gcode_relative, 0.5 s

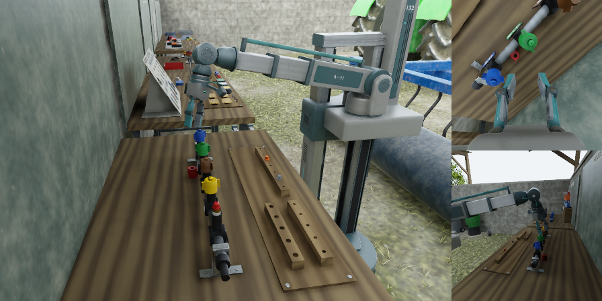R 207 -727 205, 21 -23 -95, 73 -61 31, 43. Camera 1237 -783 568, -90 15 -41, 16 99 -1

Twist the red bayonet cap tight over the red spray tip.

G91 G1 X3.0 Y-8.8 Z-92.1 A16.7 B4.7 C20.5 S43.2
